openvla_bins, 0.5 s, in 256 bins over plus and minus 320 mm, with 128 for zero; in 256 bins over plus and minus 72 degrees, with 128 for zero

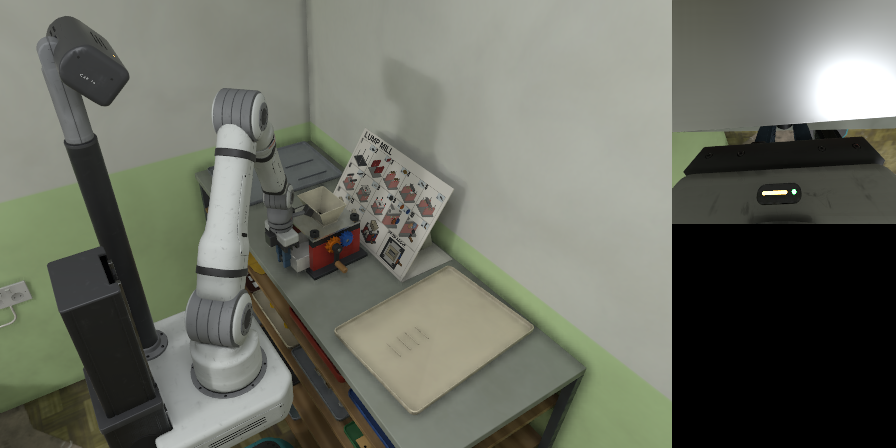R -150 104 1515, 1 80 60, 58 49 -66, 21. Base. Camera 1018, 0 -80 -60

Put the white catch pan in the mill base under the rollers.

128 128 128 128 128 128 74 128 128 128
